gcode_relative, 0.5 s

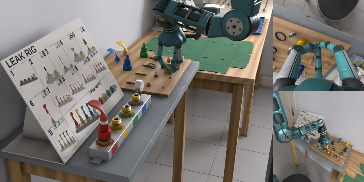R 302 -205 44, 0 0 -100, 38 92 0, 6, tips 0 -10 152, 11 6 152, -10 6 152. Base. Camera 262 1167 605, 11 -90 -43, -99 -12 0

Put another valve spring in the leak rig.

G91 G1 X15.5 Y45.4 Z65.0 A-0.2 B-0.1 C12.3 S0.0
